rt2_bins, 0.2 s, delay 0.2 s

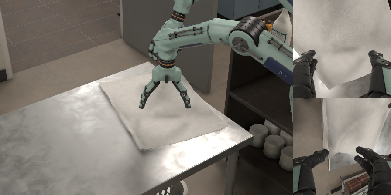R 730 -417 95, 30 31 -90, 64 64 43, 80, tips 0 -52 176, 15 50 178, -15 50 178. L 677 -99 67, 2 2 -100, -99 -13 -3, 152, tips 0 92 177, 15 -91 178, -15 -91 178. Camera 483 1478 1191, 14 -81 -57, -99 -17 0

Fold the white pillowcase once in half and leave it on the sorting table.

0 128 128 128 128 128 128 121 128 128 128 128 128 128 128 128 128 130 128 127 128 128 128 0 128 128 128 128 128 128 128 128 128
